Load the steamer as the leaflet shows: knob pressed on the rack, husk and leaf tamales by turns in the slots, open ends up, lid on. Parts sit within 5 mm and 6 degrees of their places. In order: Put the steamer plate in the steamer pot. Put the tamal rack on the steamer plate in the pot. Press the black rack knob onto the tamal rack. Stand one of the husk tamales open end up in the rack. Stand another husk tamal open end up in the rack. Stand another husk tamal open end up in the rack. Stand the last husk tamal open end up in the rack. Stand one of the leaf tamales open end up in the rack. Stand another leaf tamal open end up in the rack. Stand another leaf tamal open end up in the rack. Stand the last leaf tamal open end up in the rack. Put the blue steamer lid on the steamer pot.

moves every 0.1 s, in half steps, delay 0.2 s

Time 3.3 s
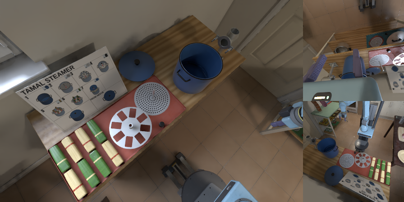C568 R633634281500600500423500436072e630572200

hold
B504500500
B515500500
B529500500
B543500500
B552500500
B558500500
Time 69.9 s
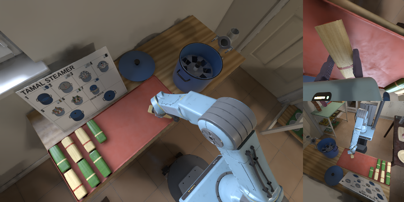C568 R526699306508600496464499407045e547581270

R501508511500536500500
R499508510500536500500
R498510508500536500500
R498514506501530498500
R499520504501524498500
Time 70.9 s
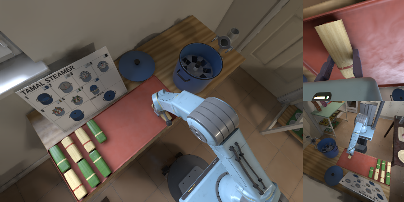C568 R526707310506600493424500436045e543588272

R500500500500500500515
R500502500500500500512
hold
hold
hold
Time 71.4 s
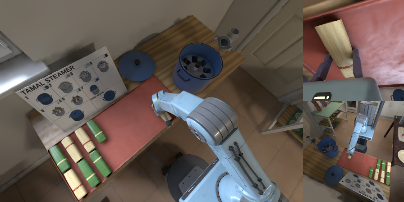C568 R526707310506600493423500436057e543588272

hold
R497498497501500502500
R495496495505500505500
R495496496513500512500
R499498498522500519500
R503498497525500522500
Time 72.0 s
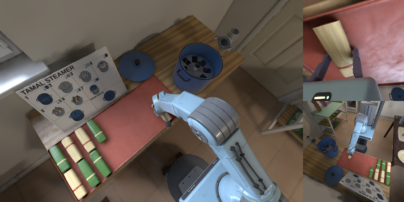C568 R525707309503600496424499436057e544587272

R506500493527500522500
R508500492529500523500
R511500491529500523500
R509498490527500522500
R510498488527500522500e555508547
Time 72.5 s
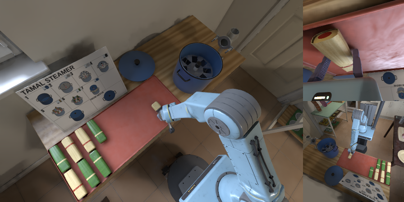C568 R527707307483596520424500435057e553581275

R510498488527500522500
R511498491528500525500
R507498490528500525500
R507500490526500524500
R507500491526500524500
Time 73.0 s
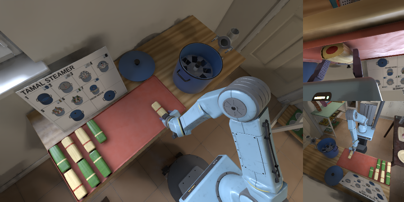C568 R530706304464583543424500436057e566584286

R504498495527500522500
R503498497529500523500
R502498499528500525500
R499500502528500525500
R497500503529500523500
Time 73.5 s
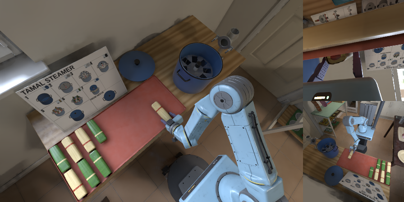C568 R531705302448560561424500436057e567596295

R499500502529500523500e523588542
R499498502526500524500
R501498504526500524500
R503500505528500520500
R503500505520500516500
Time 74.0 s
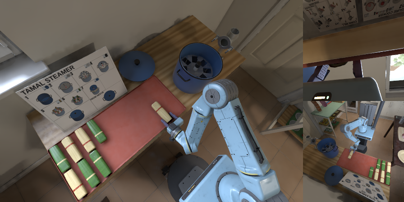C568 R531705303438528573424499435057e574622307

R503500503512500510500
R502500501507500506500
hold
hold
hold
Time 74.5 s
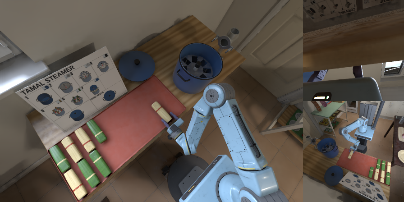C568 R531704303436514576424500436057e580632311

R499500502500500500460
R499500502500500500460
R500500500500500500460
R502502501501500498460
R500500500501500498490
R500500500500500500490
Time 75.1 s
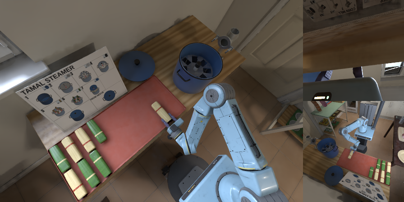C568 R531704303436514576424500436043e580632311

R500500500500500500490
hold
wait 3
R499496502495500496500
R499490502491500493500
R499482504485500487500
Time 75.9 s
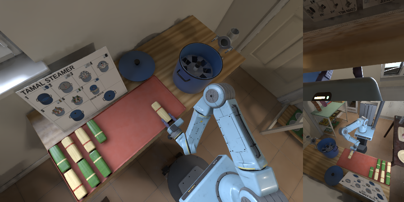C568 R531705303436514576424500435042e580632311

R498474508480500484500
R495468509476500481500
R493468509475500478500
R491468510475500478500
R491470510475500478500
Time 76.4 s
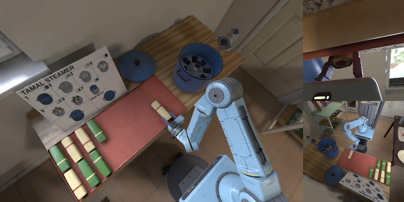C568 R531699305439533572424499435042e572609303

R490472512475500478500
R488472513475500476500
R487474515475500476500
R487474515473500478500
R487478517473500478500
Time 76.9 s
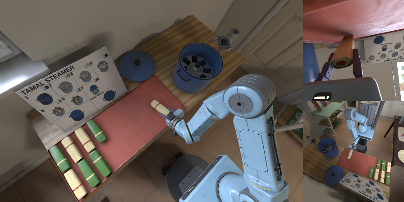C568 R528692308448561561424500435042e570581287

R484478518475500478500
R484480518475500478500
R482482518475500478500
R482480520475500478500
R482476520475500478500
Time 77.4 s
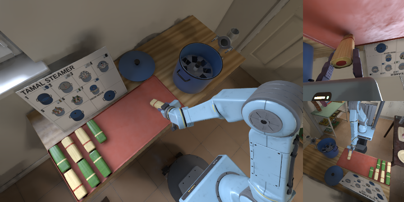C568 R524686313463583543424500435042e570568274

R484458518478500481500
R485438517480500484500
R492426514482502484500
R493422517480502484500
R497422518480500482500
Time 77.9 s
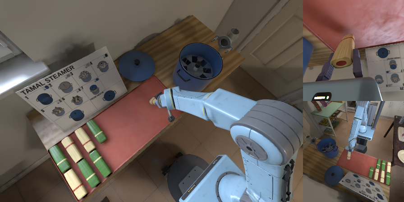C568 R519676318479595523424499435042e558566261

R503422519480500482500
R507422519480500482500
R512424522478500481500
R519426522478500481500
R526428520478500483500
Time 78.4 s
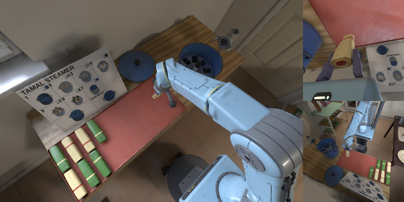C568 R519654323496600505424500435042e557564257

R539432515485500487500
R551440512491500493500
R562444509
R566452510
R570458518
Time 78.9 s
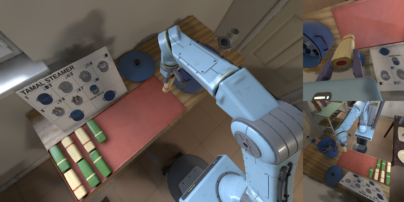C568 R528634327508599490424500435042e560565262

R572466524
R571476537
R568486546
R558494560
R550498566
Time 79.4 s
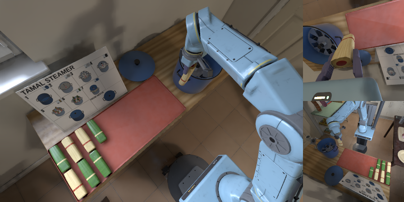C568 R546624333509599489424500435042e570561263

R542498572
R536500572
R528512570
R521522564
R514524546
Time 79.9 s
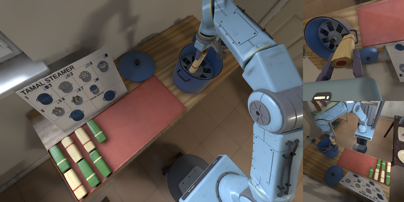C568 R559623351509599489424500435042e574569277

R508518523
R502510509
hold
R500500500
hold
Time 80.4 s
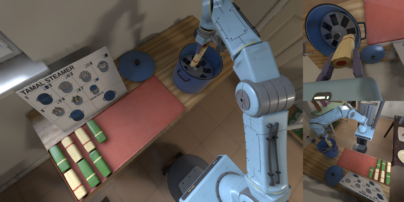C568 R563628362509599489424500435042e576579287

hold
R498506499498504499500
R498516499498508499500
R498532501500512500500
R496544501499518502500
R496550501499518502500
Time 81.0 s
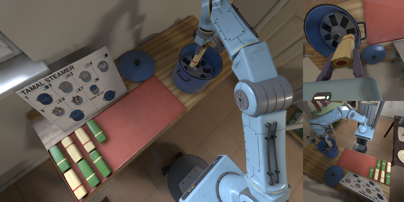C568 R563630362508599488422499438042e575580288

R498552501500516500500
R498550499500510500500e486514504
R500550500e486514504
R502550501
R502544501
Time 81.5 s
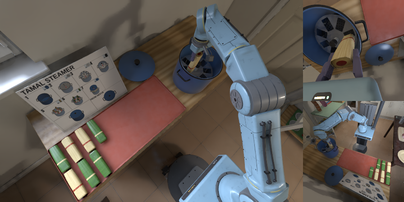C568 R562645362506599487414498449042e573583289

R500532500
R498522499
hold
R500502500
hold
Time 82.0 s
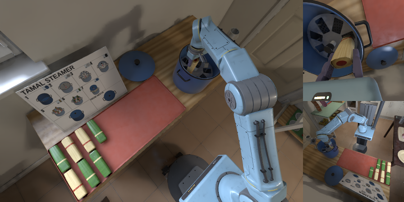C568 R562654362506599487414498449042e572585290

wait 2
R502500501
R504504501
R504506501
R502508501
R502510501
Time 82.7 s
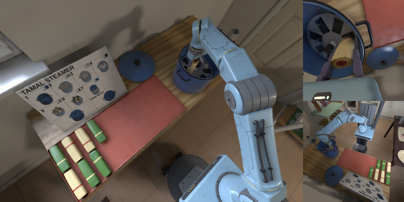C568 R562655362506599487414498449042e572585290

R502510501
R502510501
R500510500
R499510502
R499510502
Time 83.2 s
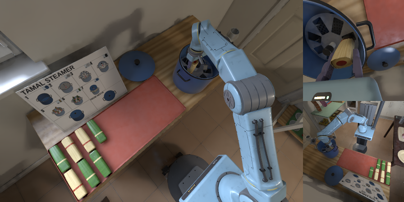C568 R563658362506599487414498449042e572586291

R500510500
R501510498
R500510500
R500510500
R500510500
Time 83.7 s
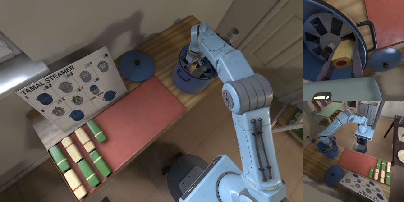C568 R563661362506599487414498449042e572587292

R500510500
R500512500
R500512500
R500510500
R500508500
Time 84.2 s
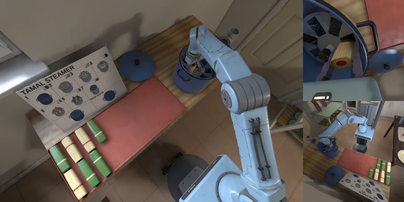C568 R563664362506599487414498449042e571588292

R500510500
R500510500
R501510498
R501510498
R500510500
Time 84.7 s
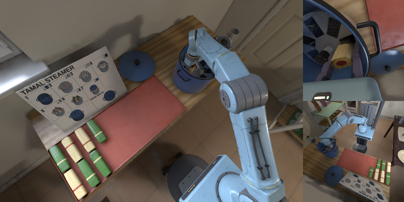C568 R563667362506599487414498449042e571590293

R500510500
R500510500
R500512500
R500512500
R500510500
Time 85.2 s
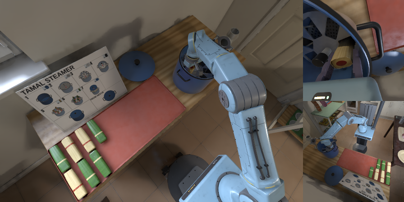C568 R562670362506599487414498449042e571590293

R500510500
R500510500
R500508500
R500506500
R500498500
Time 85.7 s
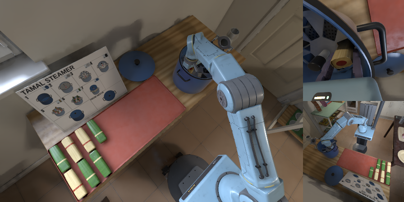C568 R562673362506599487414498449042e570592294

hold
hold
hold
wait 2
R500500500500500500514
R500502500500500500509
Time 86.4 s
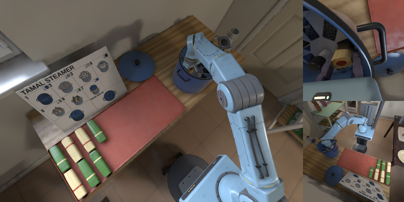C568 R562673362506599487414498449042e570592294

hold
hold
hold
hold
hold
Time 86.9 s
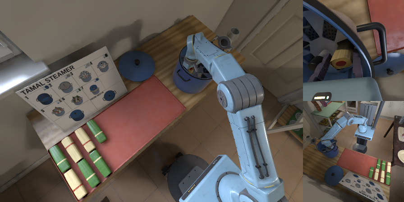C568 R562673362506599487414498449052e570592294

hold
R500492500
R498482499
R498466499
R498452499
R500448500
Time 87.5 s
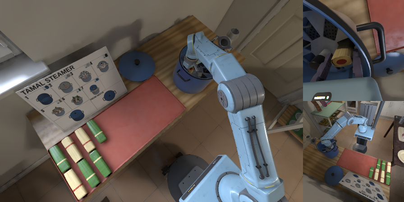C568 R562670362505599487414498449051e571590293

R500450500
R500460500
R501476498
R500488500
hold
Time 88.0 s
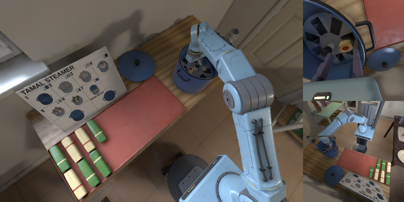C568 R562659362506599487414498449051e572586291

hold
hold
R492498492500494500500
R483494481500484500504
R472488467501474498500
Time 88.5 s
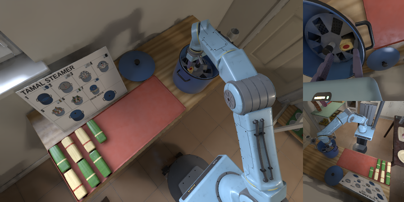C568 R562657362506599487414498449051e572585290

R464486459501466498500
R457482455501462498500
R457482453501462498500
R459486453500462500500
R459488455500462500500
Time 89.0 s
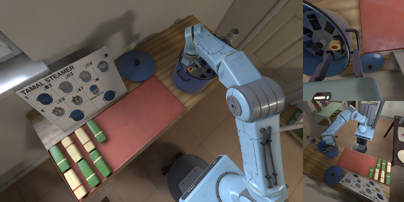C568 R553654352510599490432499427055e568577281

R458490457500462500500
R454490456500462500500
R455492454500460500500
R456496456500460500500
R456498458501462498500
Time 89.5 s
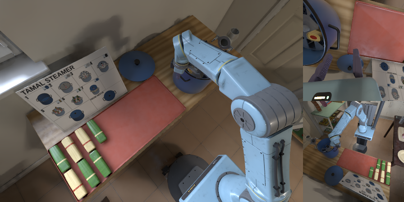C568 R542651340513599494462500407055e565570272

R456500458501462498500
R454504456499462498500
R454510458499462498500
R453514460501462496500
R453516462501462496500
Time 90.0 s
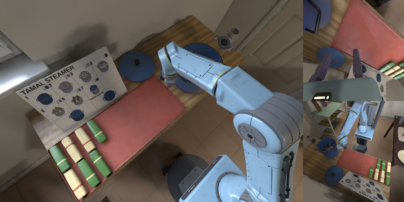C568 R530651328516599499498500400055e561567265

R454520464501464496500
R454526464501464496500
R452530464501462496500e468510483
R448534463501460496500
R450536465502462494500
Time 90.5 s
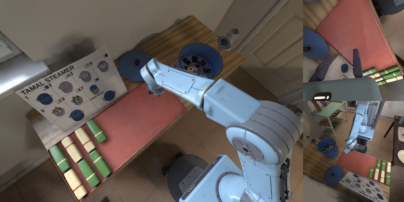C568 R518656319519598506529500404055e557567262

R449538467504462495500
R447534468503464497500
R445532468503462497500
R446528470505462495500
R446528470505462495500
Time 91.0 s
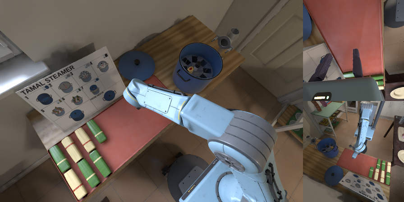C568 R504665309519597515562500421055e547572258

R444530470505462497500
R446530472505464497500
R444530472505462497500
R442530471507462498500
R440530471507462498500
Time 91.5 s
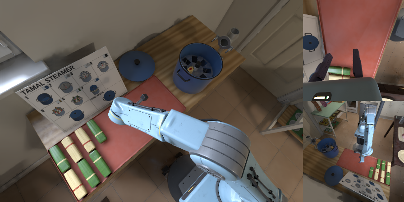C568 R488674300515595526587500451055e537579253

R439530472505462497500
R441530475504462499500
R443530475506462502500
R441530475506462502500
R438528476506462500500
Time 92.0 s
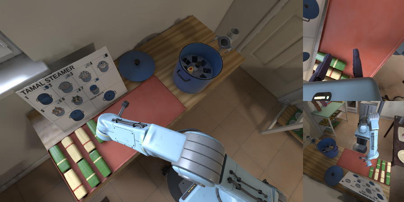C568 R472682293506593535599499485055e529587249

R436526476504462499500
R434524475504462501500
R434524477503462503500
R436522478503462503500
R436520476504462501500
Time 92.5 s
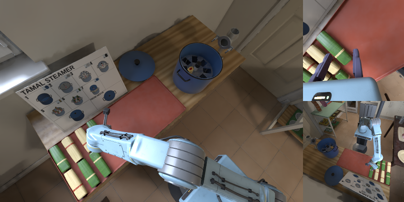C568 R456689287494592539598499518055e523595247

R436518476502462501500
R436516476501462502500
R439514479501464502500
R453510483502472501500
R468508489500480500500
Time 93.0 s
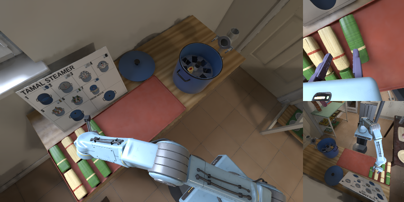C568 R438694280479591536586500552055e518606247

R485504496
hold
hold
hold
R499504502
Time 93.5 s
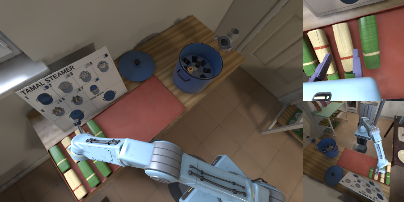C568 R431696278473591533577499564055e516613248

R497512503
R495524505
R494532507
R497538503
R496534501
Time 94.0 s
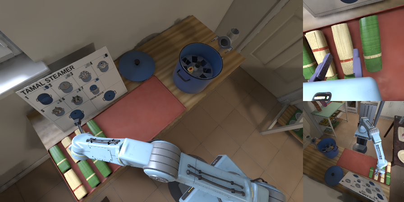C568 R430700278473591533577500564055e515615248

R497526497
R495516496
R497508497
hold
R500500500
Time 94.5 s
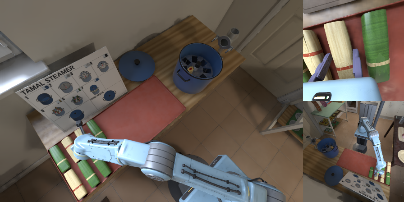C568 R429707278473591533577499564055e513622248

hold
R500500500500500500460
R500500500500500500460
R500500500500500500460
R500500500500500500460
R500500500500500500490
